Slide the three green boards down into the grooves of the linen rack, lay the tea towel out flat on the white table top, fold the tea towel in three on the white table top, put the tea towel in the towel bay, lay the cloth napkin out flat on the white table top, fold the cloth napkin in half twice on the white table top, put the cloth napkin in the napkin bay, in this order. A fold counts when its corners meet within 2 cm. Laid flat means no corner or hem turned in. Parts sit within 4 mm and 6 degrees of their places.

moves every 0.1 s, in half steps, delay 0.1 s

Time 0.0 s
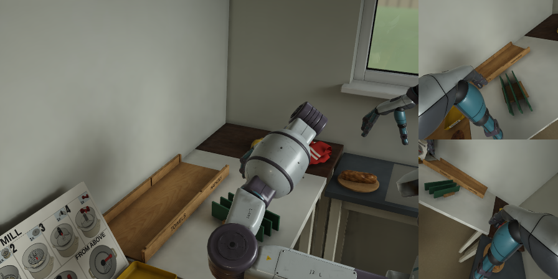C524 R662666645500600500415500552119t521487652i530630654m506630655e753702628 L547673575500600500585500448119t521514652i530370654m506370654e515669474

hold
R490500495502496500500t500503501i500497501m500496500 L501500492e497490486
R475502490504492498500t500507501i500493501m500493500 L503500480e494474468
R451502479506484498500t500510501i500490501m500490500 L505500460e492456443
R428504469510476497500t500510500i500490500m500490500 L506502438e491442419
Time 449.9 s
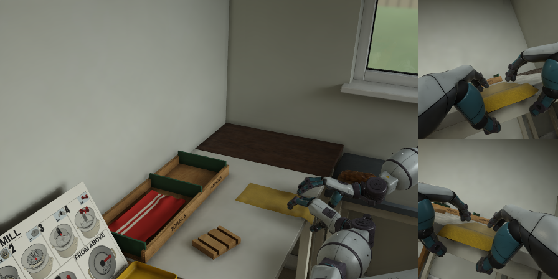C524 R600739647425565493436429530095t521500653i530615655m505616654e755684690 L589739623458565563564571469095t521500653i530385655m506384654e572714480

R494490506 L494490504
R500482500 L500480500
R502476498 L502474498e496484504
R500472500e506486498 L500472500
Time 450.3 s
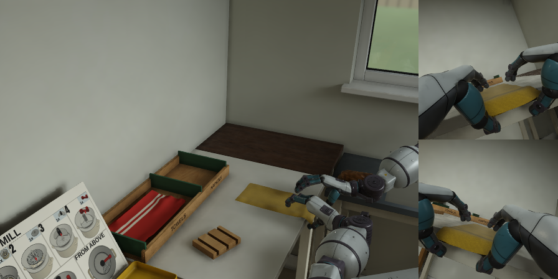C524 R599736648425565493436429530095t521500653i530615655m505616654e755684690 L588737624458565563564571469095t521500653i530385655m506384654e572713480

R500470502 L500472502
R500468502 L500468500
R504472498 L502474498
R502470498 L502470498
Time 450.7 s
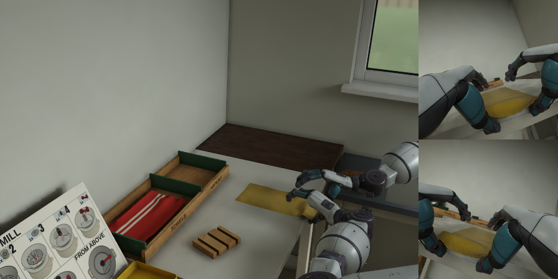C524 R600730648425565493436429530095t521500653i530615655m505616654e757681690 L588730624458565563564571469095t521500653i530385655m506384654e572709480

R502472498 L504472498
R502476498 L504476498e494486506
R502480498 L502482500
R502490500 L500490500
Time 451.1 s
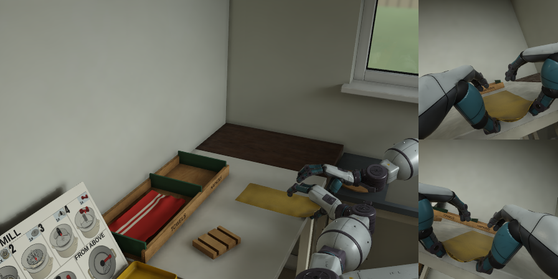C524 R600725647425565493436429530095t521500653i530615655m505616654e759680690 L589725623458565563564571469095t521500653i530385655m506384654e571706481

R500492500 L498492500
hold
L500500500
hold
R500502500t500502500i500499500m500498500 Lt500499500i500501500m500502500
R504504498t500505500i500496500m500495500 L502504500t500495500i500504500m500505500
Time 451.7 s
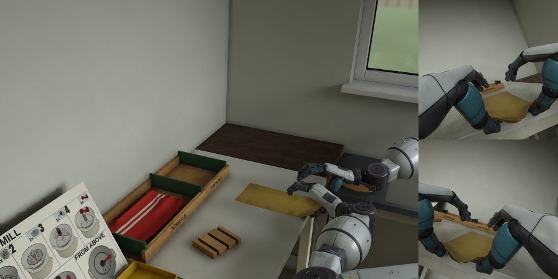C524 R600724647424565493436429530095t521500653i530615655m505616654e759680690 L589724623458565563564571469095t521500653i530385655m506384654e571706481

R506506496t500505500 L504506498i500504500m500505500
R506506496t500505500i500496500m500495500 L506506498t500496500i500504500m500505500
R504506498t500505500i500496500m500495500 L504504498t500496500i500504500m500505500
R504504498t500505500i500496500m500495500 L504506498t500496500i500504500m500505500
